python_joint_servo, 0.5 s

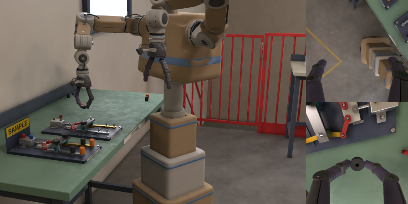R joints 98 18 -115 90 -67 7 -130, 409 -187 953, 0 -1 -100, 38 -93 0, 25, tips 0 -20 146, 0 21 147. L joints 142 42 -127 118 -73 33 -111, 338 315 1153, 0 0 -100, 0 -100 0, 126, tips 0 75 146, 0 -74 147. Torso joints 595. Base. Camera 1175 1456 1472, -56 -78 -27, -81 58 0
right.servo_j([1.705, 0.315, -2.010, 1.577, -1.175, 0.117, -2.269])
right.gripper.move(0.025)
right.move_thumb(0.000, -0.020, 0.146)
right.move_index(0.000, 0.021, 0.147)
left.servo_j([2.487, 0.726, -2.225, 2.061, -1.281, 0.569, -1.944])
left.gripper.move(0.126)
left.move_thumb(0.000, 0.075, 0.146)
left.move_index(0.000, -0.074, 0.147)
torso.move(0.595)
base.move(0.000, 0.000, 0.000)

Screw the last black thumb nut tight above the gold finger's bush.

right.servo_j([1.709, -0.040, -2.068, 1.278, -1.119, 0.257, -2.692])
right.gripper.move(0.010)
right.move_thumb(0.000, -0.015, 0.144)
right.move_index(0.000, 0.013, 0.144)
left.servo_j([2.487, 0.725, -2.224, 2.062, -1.280, 0.570, -1.942])
base.move(0.000, 0.000, 0.001)
